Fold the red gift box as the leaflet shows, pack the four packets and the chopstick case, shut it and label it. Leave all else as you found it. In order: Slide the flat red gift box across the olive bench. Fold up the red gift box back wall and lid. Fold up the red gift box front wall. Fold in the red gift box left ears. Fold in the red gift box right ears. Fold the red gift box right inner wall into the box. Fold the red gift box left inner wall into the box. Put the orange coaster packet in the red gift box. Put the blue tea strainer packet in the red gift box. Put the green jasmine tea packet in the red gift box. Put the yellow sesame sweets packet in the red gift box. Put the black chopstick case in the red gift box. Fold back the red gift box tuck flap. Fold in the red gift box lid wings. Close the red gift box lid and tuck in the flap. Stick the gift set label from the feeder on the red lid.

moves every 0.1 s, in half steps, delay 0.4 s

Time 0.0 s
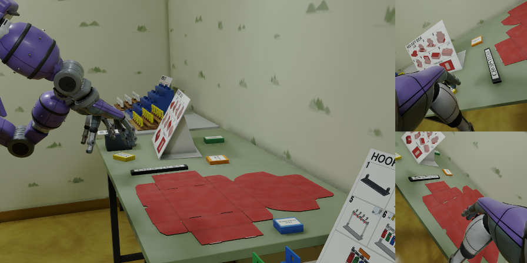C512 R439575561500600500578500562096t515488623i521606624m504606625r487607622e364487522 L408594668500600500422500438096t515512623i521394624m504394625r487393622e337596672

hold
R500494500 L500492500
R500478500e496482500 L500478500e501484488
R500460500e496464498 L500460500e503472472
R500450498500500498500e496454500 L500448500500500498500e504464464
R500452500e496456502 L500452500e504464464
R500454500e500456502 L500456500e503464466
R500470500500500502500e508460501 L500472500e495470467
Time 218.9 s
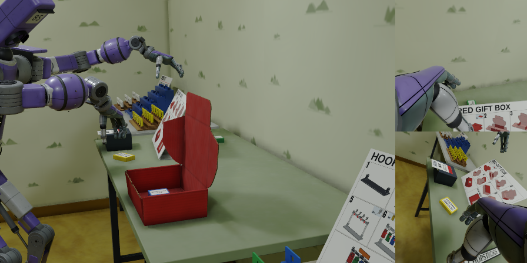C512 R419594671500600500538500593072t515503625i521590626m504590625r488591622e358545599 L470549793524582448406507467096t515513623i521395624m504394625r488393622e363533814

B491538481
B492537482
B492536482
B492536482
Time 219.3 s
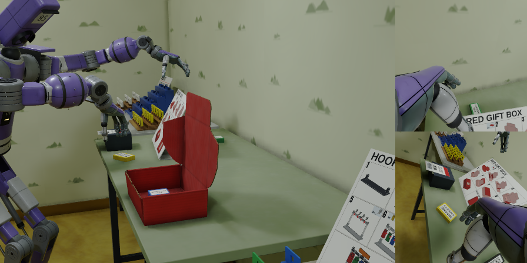C512 R419594681500600500543500590072t515503625i521590626m504590625r488591622e353545613 L477549800521582446404507473096t515512623i521395624m504394625r488393622e371533827

B492535482
B492534483
B493532484
B493532484
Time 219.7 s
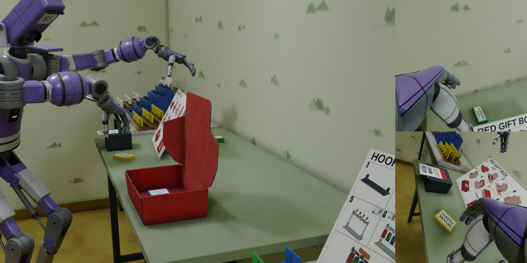C512 R419594691500600500548500588072t515503625i521590626m504590625r488591622e350545626 L483549806518582445403507478096t515513623i521395624m504394625r488393622e379533839

B493531484
B493530485
B493529486
B494528486
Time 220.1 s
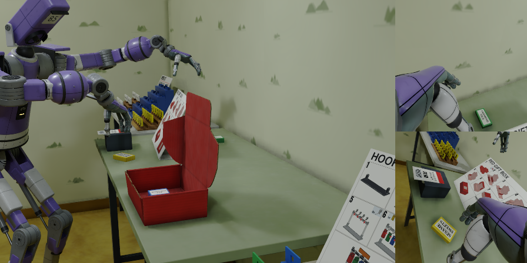C512 R419594699500600500552500585072t515503625i521590626m504590625r488591622e347545638 L489549811516582444402507483096t515513623i521395624m504394625r488393622e387533849

B494526486
B494525487
B494525488
B495523489
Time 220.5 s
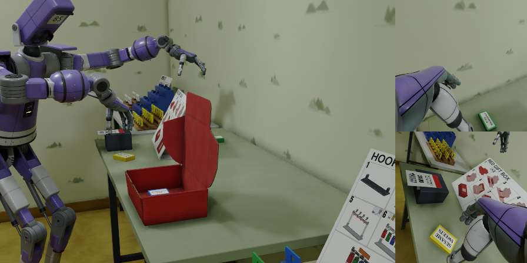C512 R420594707500600500556500583072t515503625i521590626m504590625r488591622e345545649 L495549816513581444401507487096t515513623i521395624m504394625r488393622e394533858

B495522489
B495520489
B496519490
B496518491
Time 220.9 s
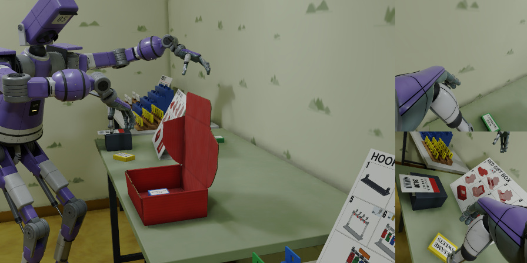C512 R421594714500600500559500581072t515503625i521590626m504590625r488591622e344545658 L499549820511581443401507491096t515513623i521395624m504394625r488393622e401533865

B496517492
B496516492
B497514493
B497513494
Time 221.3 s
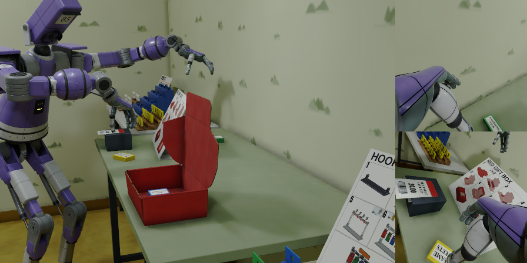C512 R422594718500600500561500579072t515503625i521590626m504590625r488591622e343545665 L503549822509581443400507494096t515513623i521395624m504394625r488393622e406533871

B497511494
B498510495
B498508496
B498507497
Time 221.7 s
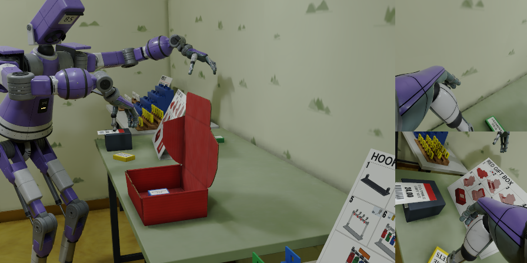C512 R423594722500600500563500578072t515503625i521590626m504590625r488591622e343545671 L506549824508581443400507496096t515513623i521395624m504394625r488393622e410533875

B499506497
B499504498
hold
B500501499
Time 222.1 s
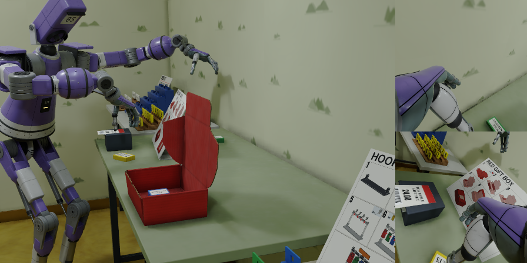C512 R423594724500600500564500577072t515503625i521590626m504590625r488591622e343545673 L508549825507581443400507497096t515513623i521395624m504394625r488393622e412533877

hold
hold
hold
hold
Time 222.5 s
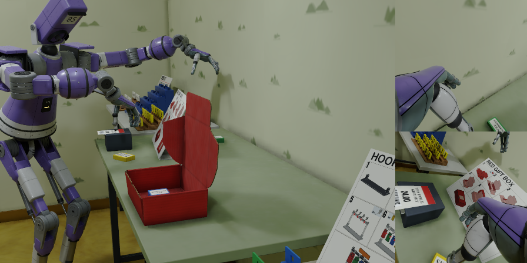C512 R423594725500600500564500576072t515503625i521590626m504590625r488591622e342545675 L509549825507581442400507498096t515513623i521395624m504394625r488393622e413533878

R499510484 L500528486500502500500
R498522465 L502562474500504500500
R498526455 L506588467498504501500
R496524456 L510596466497504499500
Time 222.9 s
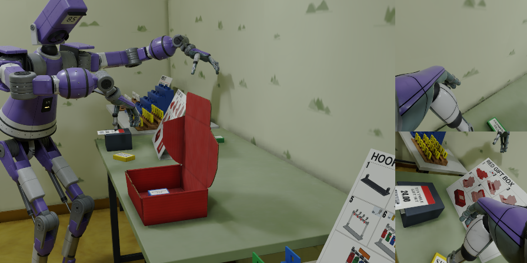C512 R423594725500600500565500576072t515503625i521590626m504590625r488591622e342545675 L509549825507581442400507498096t515513623i521395624m504394625r488393622e414533878

R496524459 L509604460499506498500
R496524466 L504600456500506500500
R498514477 L503596454498504501500
L504596453498504501500
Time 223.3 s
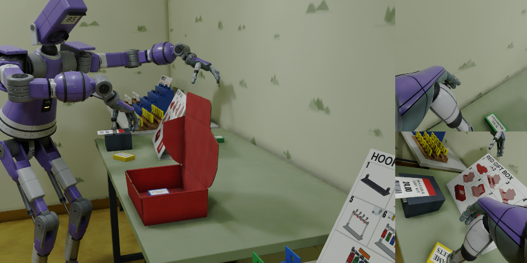C512 R423599716500600500565500576072t515503625i521590626m504590625r488591622e339548674 L510566819505581442400507501096t515513623i521394624m504394625r488393622e415536877

R500500500 L507590451
L509578450
L511570446e526526457
L512566443
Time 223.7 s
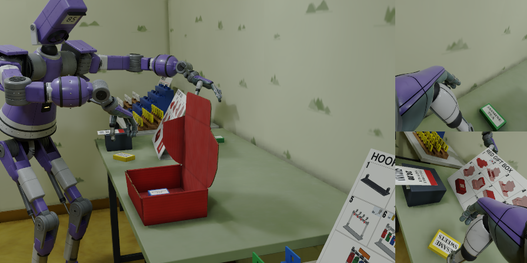C512 R422602711500600500564500576072t515503625i521590626m504590625r488591622e338549673 L511587809502581441400507505096t515513623i521394624m504394625r488393622e419542872

L512558443
L507550451
L505528472
hold
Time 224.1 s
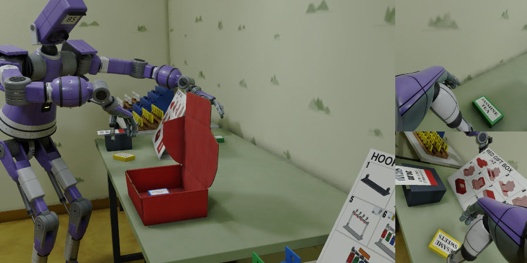C512 R422602712500600500565500576072t515503625i521590626m504590625r488591622e338549673 L513602797502581441400507506096t515513623i521394624m504394625r488393622e424548863

L500500500
hold
hold
R501524502t500499499i500501499m500501500r500501500 L503508483
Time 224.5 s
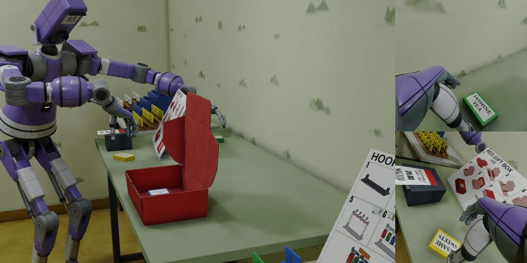C512 R422602712500600500565500576072t515503625i521590626m504590625r488591622e338549673 L514609791502581441400507505096t515513623i521394624m504394625r488393622e427552857

R501546502500502500500 L506516469
R501558502500504500500t500499500i500501500e499522506 L507522461
R502554499e502520506 L507522464
R501550502e500522507 L503520469
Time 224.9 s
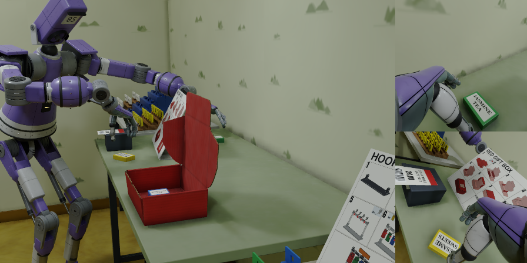C512 R422603712500600500565500576072t515503625i521590626m504590625r488591622e338550674 L514610789503581441400507505096t515513623i521394624m504394625r488393622e427553856

R501546502e501522509 L503516476
R501542502e503520508 L505514482
R500540500e503520508 L504518481
R500524500e501512504 L505520482
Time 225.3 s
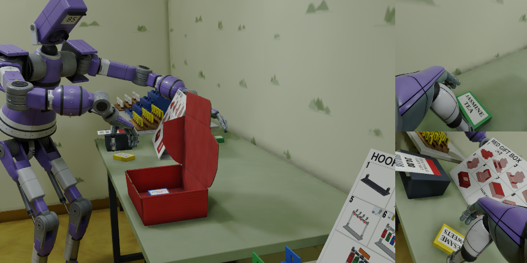C512 R423614712500600500566500575074t515502625i521591626m504591625r488592622e338554675 L515614782502581441400507505096t515513623i521394624m504394625r488393622e429555850

L505516482
L503512491
hold
R500500500
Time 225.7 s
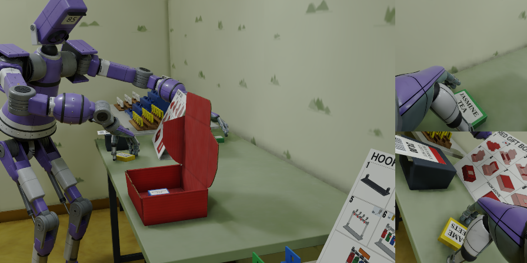C512 R423623712500600500566500575074t515502625i521591626m504591625r488592622e339559677 L516618777502581441400507505096t515513623i521394624m504394625r488393622e430558844

hold
Rt500502500i500498500m500497500r500498500 L500502500t500497501i500503501m500504500r500503500
Rt500507500i500493500m500492500r500493500 L497506499t500492501i500508501m500509500r500508500
Rt500511500i500489500m500488500r500489500 L497510499t500489501i500512501m500512500r500511500
Rt500511500i500489500m500488500r500489500 L498508501t500493501m500506501r500510500
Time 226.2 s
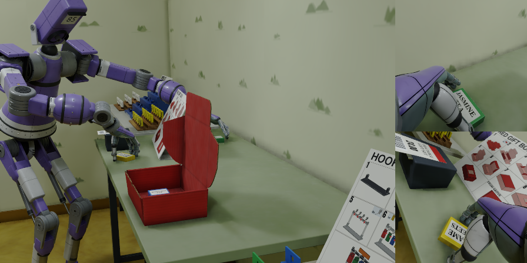C512 R423623712500600500566500575074t515502625i521591626m504591625r488592622e339559677 L517619776502581441400507505096t515513623i521394624m504394625r488393622e430559843

Rt500510500i500491500m500495500r500494500 Lt500499500i500494498m500501500r500504500
Rt500503500m500496500r500495500 L500502500t500485502i500501501m500503500
Rt500498500i500499500m500499500r500495500 Lt501469501i500511503m500508500r499499500
Rt500511498i500492499m500496499r500493500 Lt502459497i500522503m500514499r499502500
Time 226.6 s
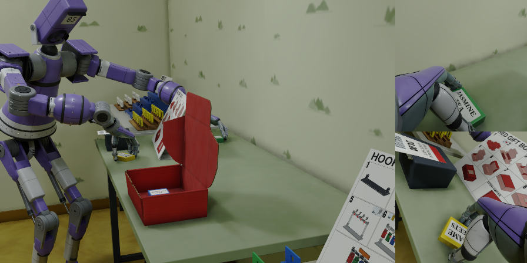C512 R423623712500600500566500575053t515512625i521581626m504580625r488581622e339559677 L516621776503581441400507505085t515505624i521404626m504405625r488404622e430560842

Rt502527494i500485497m500493498 Lm500516499r499504500
Rt502535490i500481495m500490497r500494499 Lt501465497i499522503r500504500
Rt501529493i500483496m500492498r500494498 Lm500517499r500508500
R500496500t500524495i500484497m501491499 L500500500t501466496
